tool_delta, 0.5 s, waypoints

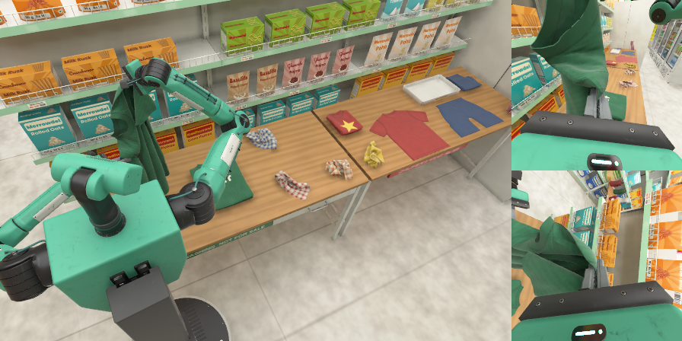R -447 744 1010, -74 51 44, -43 -86 27, 3. L -506 1077 925, 71 20 68, 66 17 -73, 3. Base. Camera 2359, 3 77 63, 100 -4 0

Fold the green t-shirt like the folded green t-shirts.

R448490542502491505502 L524424477510474521497
